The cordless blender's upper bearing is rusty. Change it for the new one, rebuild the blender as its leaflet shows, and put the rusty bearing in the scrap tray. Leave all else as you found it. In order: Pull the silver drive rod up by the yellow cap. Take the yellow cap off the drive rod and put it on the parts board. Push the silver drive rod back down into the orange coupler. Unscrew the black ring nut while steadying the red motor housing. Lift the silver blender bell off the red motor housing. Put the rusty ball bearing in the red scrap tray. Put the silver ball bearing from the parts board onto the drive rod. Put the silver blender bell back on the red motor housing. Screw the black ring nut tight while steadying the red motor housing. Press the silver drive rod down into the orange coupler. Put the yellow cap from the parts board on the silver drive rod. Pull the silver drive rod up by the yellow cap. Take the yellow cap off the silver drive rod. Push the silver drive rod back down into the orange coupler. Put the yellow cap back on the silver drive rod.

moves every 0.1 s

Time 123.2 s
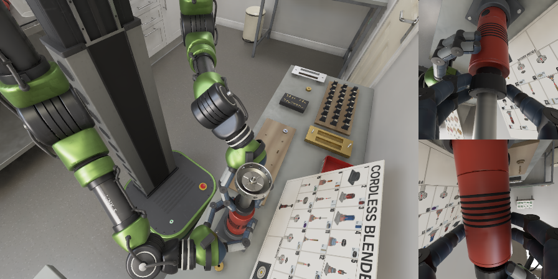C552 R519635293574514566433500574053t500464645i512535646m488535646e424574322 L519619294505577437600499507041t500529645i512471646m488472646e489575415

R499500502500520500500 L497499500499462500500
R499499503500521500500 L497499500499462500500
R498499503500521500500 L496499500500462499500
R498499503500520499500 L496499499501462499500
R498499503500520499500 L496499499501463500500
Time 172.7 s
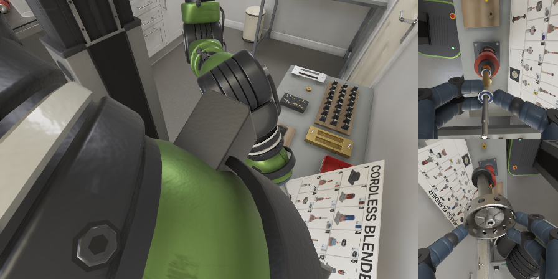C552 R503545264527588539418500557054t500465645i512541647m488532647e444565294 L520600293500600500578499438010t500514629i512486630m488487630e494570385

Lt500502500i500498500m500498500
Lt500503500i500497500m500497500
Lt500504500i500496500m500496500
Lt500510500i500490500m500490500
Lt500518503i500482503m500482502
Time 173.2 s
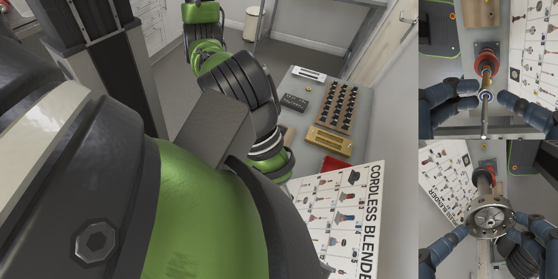C552 R503545264527588539418500557054t500465645i512541647m488532647e444565294 L520600293500600500578499438025t500521629i512479630m488480631e494570385

Lt500524513i500476514m500476513
Lt500518515i500480515m500480515
Li500488511
Lt500506506m500495505
Li500499502
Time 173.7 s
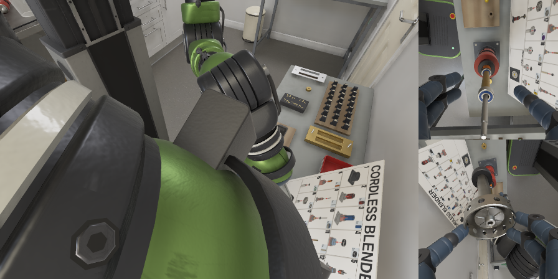C552 R503545264527588539418500557054t500465645i512541647m488532647e444565294 L520600293500600500578499438071t500544645i512456646m488456646e494570386

Lt500502501
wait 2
L500498501
L499490501
L499478501
L499467501
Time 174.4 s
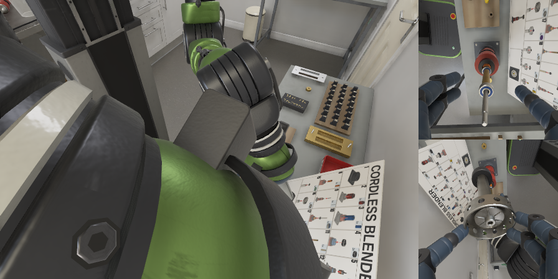C552 R503545264527588539418500557054t500465645i512541647m488532647e444565294 L520596293500600499579499438073t500545646i512455647m488455647e494570385

L500460502
R503498507 L502458506
R507498513500499501500 L505458511
R511498520501498502500 L513467526
R513497523501498502500 L523479543
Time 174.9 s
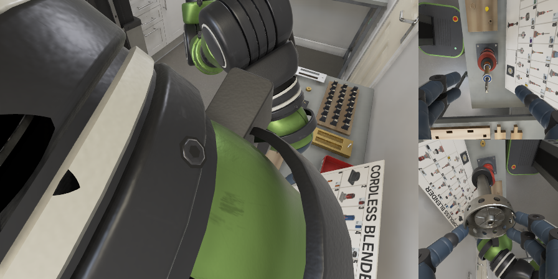C552 R505545268525588540417499556054t500465645i512541647m488532647e445565295 L522581297501600499578499438073t500545646i512455647m488456647e495569381

R514497524501498502500 L530489556
R514497524501498502500 L533493560
R514498524501498502500 L529495553
R514498523501498502500 L522496542
R514498523501498502500 L513497527
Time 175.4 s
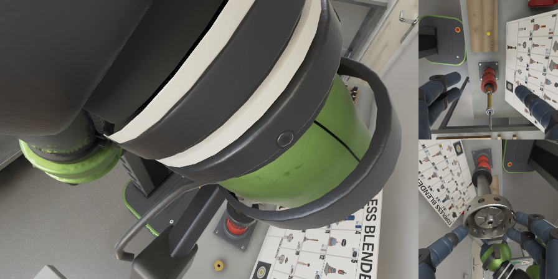C552 R511544277521588541416495553054t500465645i512541647m488532647e449565298 L533579318500600499578499438073t500545646i512455647m488456647e496572394

R514498523501498502500
R513498523501498502500
R513498523501498502500
R513498523501498502500
R513498523501498502500
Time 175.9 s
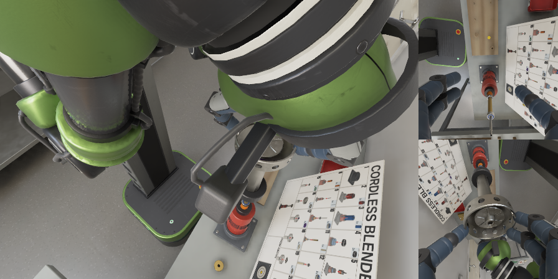C552 R516544286518588543414492551055t500465645i512541647m488532647e453565301 L534578320500600499578499438073t500545646i512455647m488456647e496573396

R513497522501498501500
R512497521501498501500
R508497515
R504498509
hold
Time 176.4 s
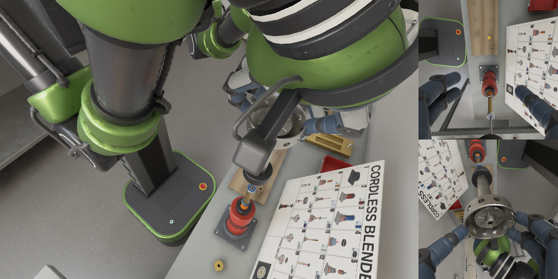C552 R520544292516588544413490549055t500465645i512541647m488532647e456564303 L534578320500600499578499438073t500545646i512455647m488456647e496573396

R500499502
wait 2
R500504502499500501500
R501510503498500501500
R502515504497500501500
R501518504497500501500
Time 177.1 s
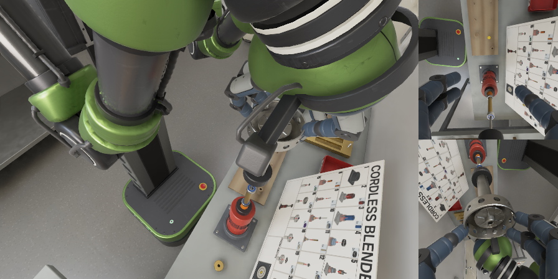C552 R521546293515589543414490549055t500465645i512541647m488532647e455565305 L534578320500600499578499438073t500545646i512455647m488456647e496573396

R500518503
R499519502
R499520501
R499520501
R499520502
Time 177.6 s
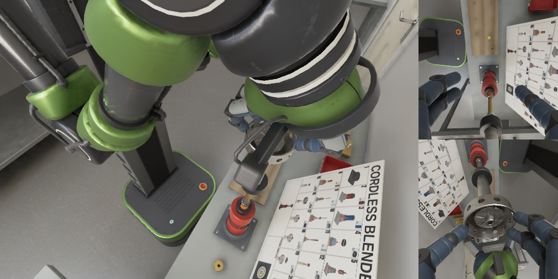C552 R521555293514590542414491550055t500465645i512541647m488532647e450568309 L534578320500600499578499438073t500545646i512455647m488456647e496573396

R499518502t500521495i500473495m500484495
R499512501
R499506501
hold
hold
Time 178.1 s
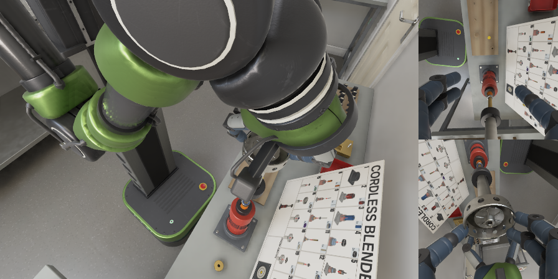C552 R521560293514590542414491549055t500465645i512541647m488532646e446569311 L534578320500600499578499438073t500545646i512455647m488456647e496573396

hold
hold
R499501501
R499503501
R499505501
R499506501
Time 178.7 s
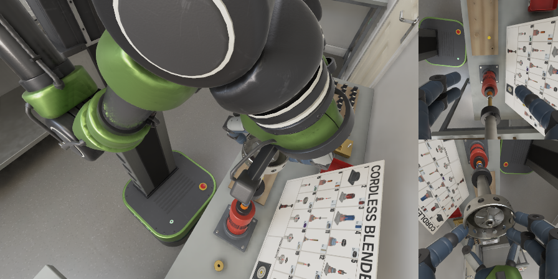C552 R521561293514590542414491550055t500465645i512541647m488532646e446570312 L534578320500600499578499438073t500545646i512455647m488456647e496573396

R499506501
R499507501
R499498501
hold
hold
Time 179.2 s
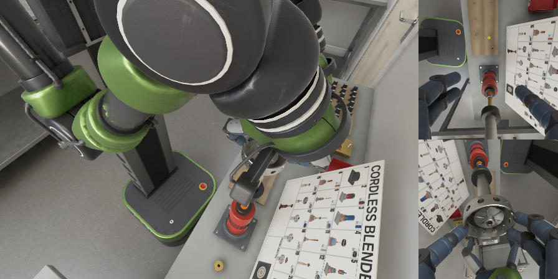C552 R521562293514590542414491550055t500464645i512541647m488531646e445570312 L534579320500600500578499438073t500545646i512455647m488456647e496573396

hold
hold
hold
R500498501
hold
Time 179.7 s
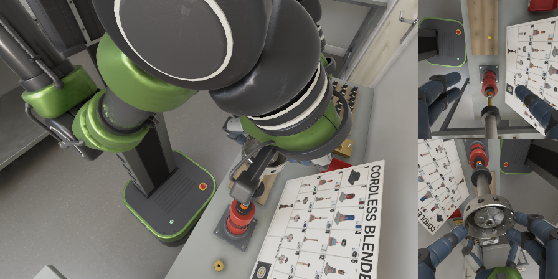C552 R521561293514590542414491550055t500464645i512541647m488531646e445570312 L534578320500600499578499438073t500545646i512455647m488456647e496573396

R501499501
R500502501
R499504501
R499506501
R499506501
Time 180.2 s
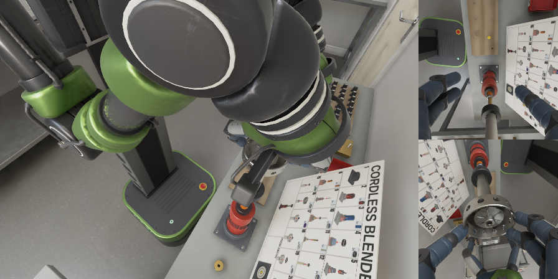C552 R521563293514590542414491550055t500464645i512541647m488531646e445570312 L534578320500600499578499438073t500545646i512455647m488456647e496573396

R499506501
R499506501
R499506501
R499506501
R499507501
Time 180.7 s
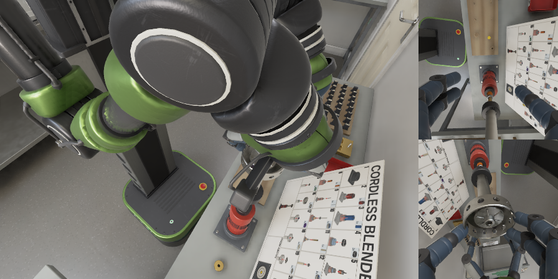C552 R521566293514590542414491549055t500464645i512541647m488531646e443571313 L534578320500600499578499438073t500545646i512455647m488456647e496573396

R499507501
R499507501
R500506501
R500506501
R499506501
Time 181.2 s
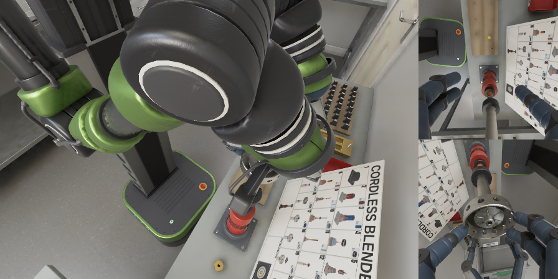C552 R521569293514590542414491550055t500464645i512541647m488531646e441571314 L534578320500600499578499438073t500545646i512455647m488456647e496573396

R499506501
R499506501
R499506501
R499506501
R499506501
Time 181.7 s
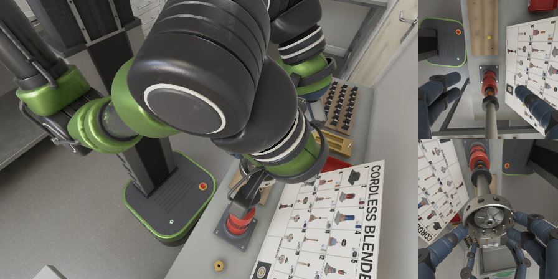C552 R521572293514590542414491549055t500464645i512541647m488531646e439572316 L534578320500600499578499438073t500545646i512455647m488456647e496573396

R499506501
R499506501
R499507501
R499507501
R499506501
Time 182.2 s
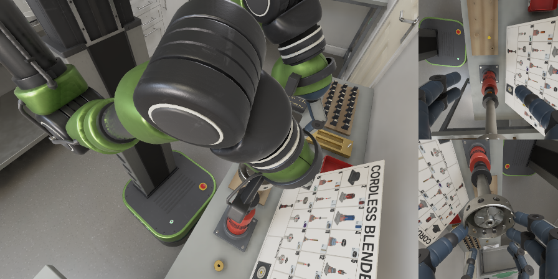C552 R521575293514590542414491549055t500464645i512541647m488531646e438572317 L534578320500600499578499438073t500545646i512455647m488456647e496573396

R499506501
R499506501
R499506501
R499506501
R500506501
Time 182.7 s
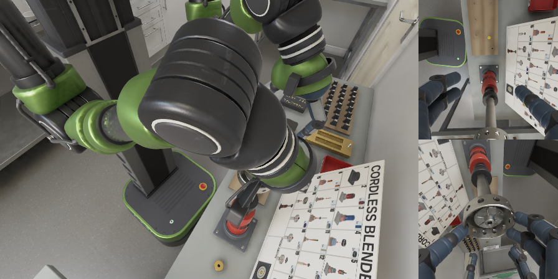C552 R521578293514590542414491550055t500464645i512541647m488531646e436573318 L534578320500600499578499438073t500545646i512455647m488456647e496573396

R500507501
R499507501
R499507501
R499499501
hold
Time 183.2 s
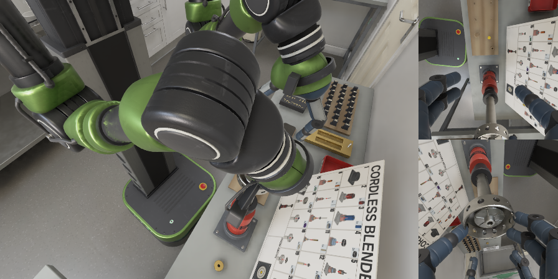C552 R521580294514590542414491550055t500464645i512541647m488532646e435573318 L534578320500600499578499438073t500545646i512455647m488456647e496573396

hold
hold
hold
hold
R499498501
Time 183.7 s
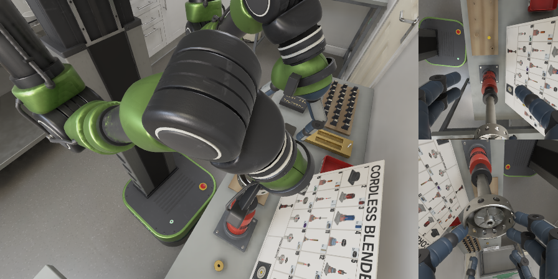C552 R521580293514590542414491550055t500464645i512541647m488532646e435573318 L534578320500600499578499438073t500545646i512455647m488456647e496573396

hold
R499497500
R499497501
R498497502
R498499502
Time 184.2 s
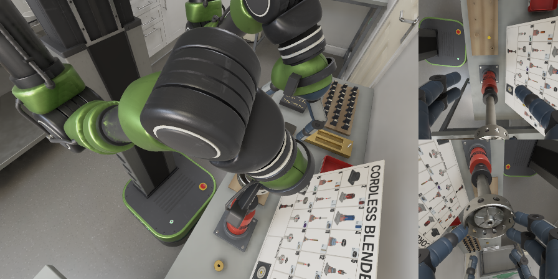C552 R521579293514590542414491550055t500464645i512541647m488532646e435573318 L534578320500600500578499438073t500545646i512455647m488456647e496573396

R498502502
R498503501
R499504501
R499499501
hold
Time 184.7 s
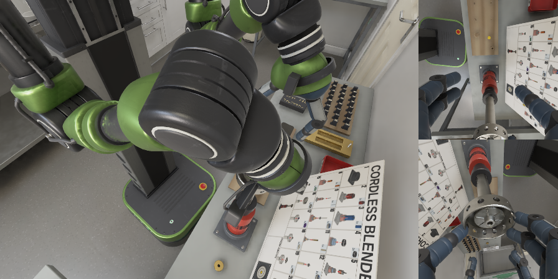C552 R521580294514590542414491550055t500464645i512541647m488532646e435573318 L534578320500600499578499438073t500545646i512455647m488456647e496573396

hold
hold
hold
hold
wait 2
R500498501
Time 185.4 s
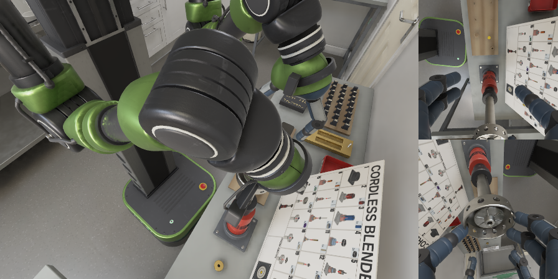C552 R521580294514590541414491550055t500464645i512541647m488532646e435573318 L534578320500600499578499438073t500545646i512455647m488456647e496573396

R499497501
hold
R500497501
R500499501
R500501501
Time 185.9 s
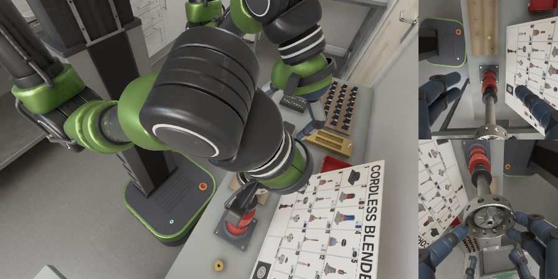C552 R521579294514590542414491550055t500464645i512541647m488532646e435573318 L534578320500600499578499438073t500545646i512455647m488456647e496573396

R499503501
R499504501
R499505500
R499499501
R499498500
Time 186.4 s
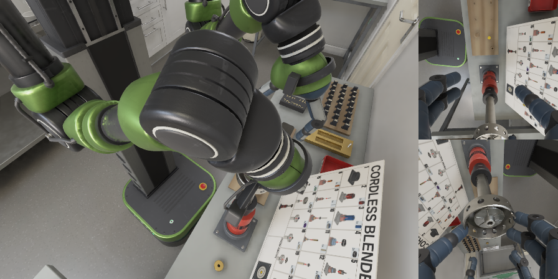C552 R521580294514590542414491550055t500464645i512541647m488532646e435573318 L534578320500600499578499438073t500545646i512455647m488456647e496573396

hold
hold
hold
hold
hold
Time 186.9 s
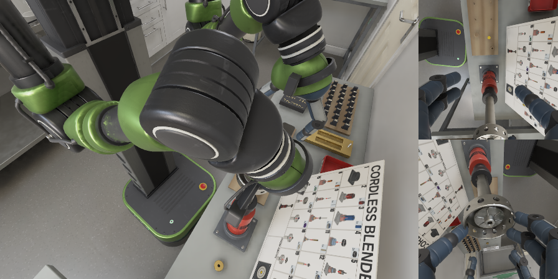C552 R521580294514590542414491550055t500464645i512541647m488532646e435573318 L534578320500600499578499438073t500545646i512455647m488456647e496573396

R500498501
R500497501
hold
R500497502
R500499502
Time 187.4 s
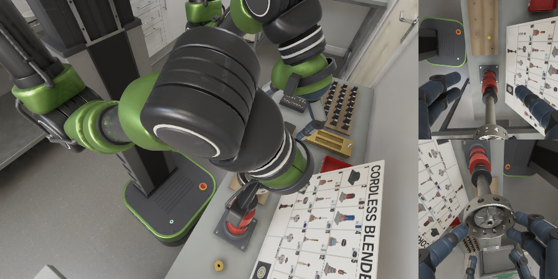C552 R521579294514590542414491550055t500464645i512541647m488532646e435573318 L534578320500600500578499438073t500545646i512455647m488456647e496573396

R499502502
R499504502
R499505502
R499506501
R499498500
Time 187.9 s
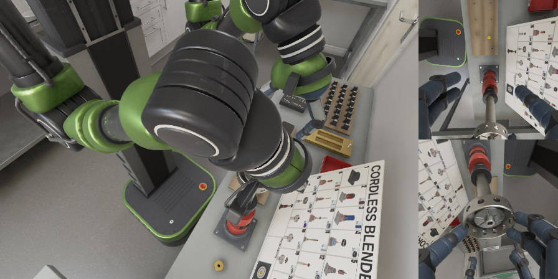C552 R521580294515590542414491549055t500465645i512541647m488532646e435573318 L534578320500600499578499438073t500545646i512455647m488456647e496573396

R499498500
hold
hold
hold
hold
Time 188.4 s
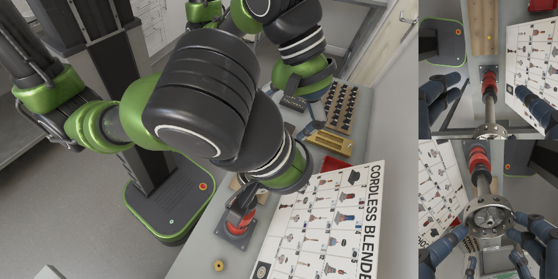C552 R521580294514590542414491550055t500464645i512541647m488532646e435573318 L534578319500600499578499438073t500545646i512455647m488456647e496573396

hold
R500497501
R499497500
R499497498
R498499498
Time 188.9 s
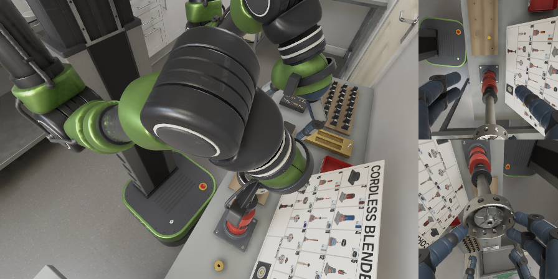C552 R521579294514590542414491550055t500464645i512541647m488532646e435573318 L534579320500600500578499438073t500545646i512455647m488456647e496573396

R498501499
R498503500
R499505501
R499505501
R499505501
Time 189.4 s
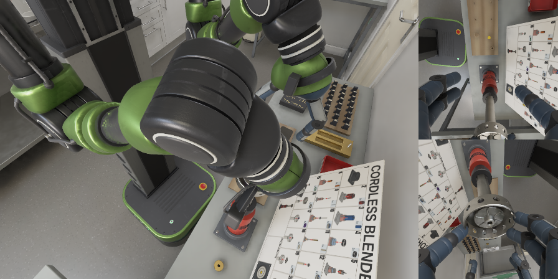C552 R521581293514590542414491550055t500464645i512541647m488532646e434573319 L534578320500600499578499438073t500545646i512455647m488456647e496573396

R499505501
R499505500
R500505500
R500505501
R500505501
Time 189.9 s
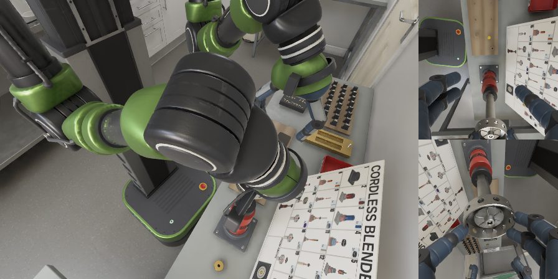C552 R521584293514590542414491550055t500464645i512541647m488532646e433573319 L534578320500600499578499438073t500545646i512455647m488456647e496573396

R499505501
R499505501
R499505501
R499504501
hold
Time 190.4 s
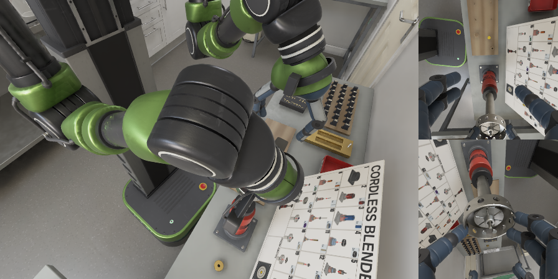C552 R521586293514590542414491549055t500464645i512541647m488532646e432574320 L534578320500600499578499438073t500545646i512455647m488456647e496573396

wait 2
Lt500501500i500499500m500499500
Lt500508502i500492502m500492502
Lt500516502i500485502m500483502
R499500501 Lt500522501i500476500m500475500
Lt500520499i500478498m500482499
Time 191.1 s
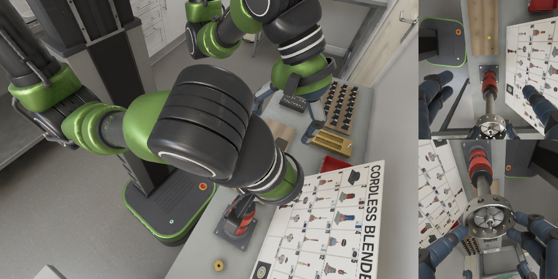C552 R521586293514590542414491550055t500464645i512541647m488532646e432574320 L534578320500600499578499438103t500560648i512441649m488440649e496573396

Lt500514498m500486498
Lt500508498
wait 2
Rt500512498i500485498m500491498
Rt500501500i500499500m500499500
R499499501t500499500i500501500m500501500
R499498501t500498500i500502500m500503500
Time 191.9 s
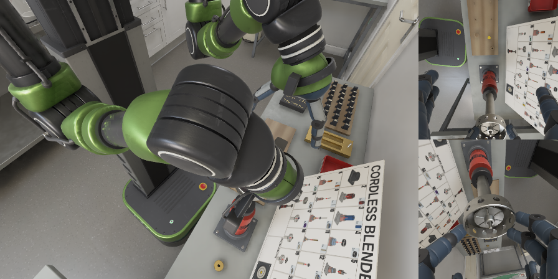C552 R521586293514590542414491550058t500463645i512543647m488532646e432574320 L534578320500600499578499438126t500575645i512426647m488426647e496573396

R499497501t500497500i500503500m500505500
Rt500492500i500507500m500512500
Rt500483500i500515499m500520500
Ri500512499
Rt500490500i500505499m500511500
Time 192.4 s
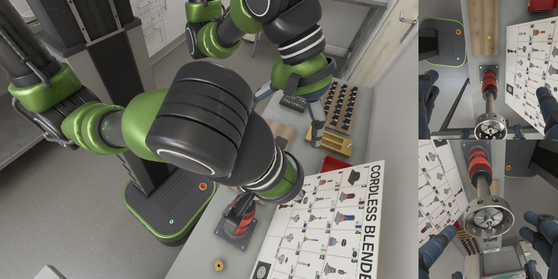C552 R521585293514590542414491550090t500447645i512556647m488551646e432574320 L534578320500600499578499438126t500575645i512426647m488426647e496573396

Ri500499500
hold
hold
R498502501499502497500 Lt500491500i500508500m500509500
R496504501499505494500 L499500501t500488500i500512500m500512500
R494507500501507491500 L496502501498496501500t500488500i500511500m500511500
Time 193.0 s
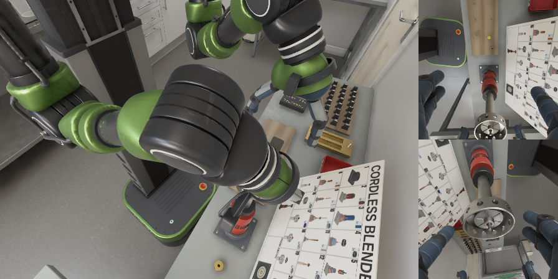C552 R520586293519589541415494552092t500445645i512554647m488553646e430574321 L534579320500600499579499438112t500565646i512436647m488436647e496573396

R493510499503507489500 L492505500496492501500t500489499i500510499m500510499
R493513496509506487500 L487510499493487502500t500488500i500511500m500511500
R493517494514503486500 L484514498491483503500t500488500i500511500m500511500
R493520493518502485500 L482517498489480504500t500488500i500512500m500512500
R493522493519501485500 L480518498488479505500t500488500i500511500m500511500
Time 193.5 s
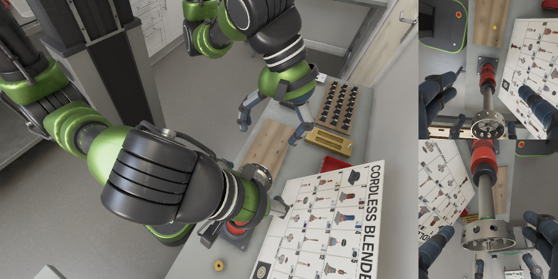C552 R518592292536577552418500557092t500445645i512554647m488553646e422575326 L529583318498599489590497456079t500548645i512452647m488451647e493574401

R493525493520503484500 L480518498488478504500t500489500i500511500m500511500
R493528495519505484500 L479518497488478504500t500495500i500505500m500505500
R494532497517509484500 L479518497488478504500t500496500i500505500m500505500
R495536500515513485500 L479519496487478504500i500501500m500501500
R495539502514515486500 L481521494486479504500t500494500i500504500m500504500
